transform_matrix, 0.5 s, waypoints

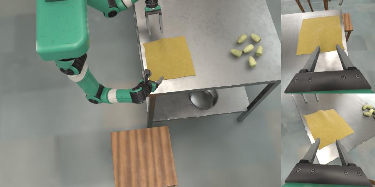R 364 -151 901, 46 64 -61, 85 -52 10, 55. L 404 120 898, 6 -72 -69, -100 -6 -3, 56. Base. Camera 186 -838 2316, 6 39 -92, 99 -13 1
right matrix: 0.258 0.849 0.462 0.364 0.565 -0.520 0.641 -0.151 0.784 0.096 -0.614 0.901; gripper: 0.055
left matrix: 0.022 -0.998 0.060 0.404 -0.695 -0.059 -0.717 0.120 0.719 -0.026 -0.695 0.898; gripper: 0.056
base: 0.000 0.000 0.000

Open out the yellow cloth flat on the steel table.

right matrix: -0.222 0.951 0.215 0.451 0.696 0.000 0.718 -0.169 0.683 0.309 -0.662 0.926
left matrix: -0.220 -0.951 0.219 0.450 -0.693 -0.005 -0.721 0.129 0.686 -0.311 -0.658 0.926
